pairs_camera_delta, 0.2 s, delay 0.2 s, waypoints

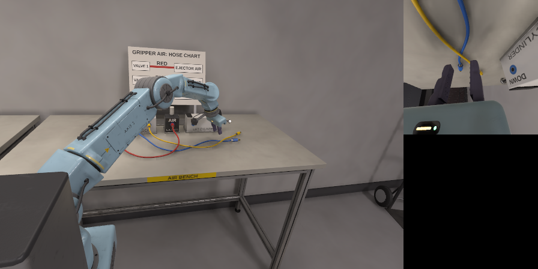R 66 -27 1048, 21 79 58, -55 -39 73, 31. Base. Camera 472, 8 -91 -42

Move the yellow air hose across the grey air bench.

position x=+19 y=+7 z=+6 rotation rx=+0.2 ry=+2.8 rz=+1.0 | base forward=+0 left=+0 turn_left=+0.0
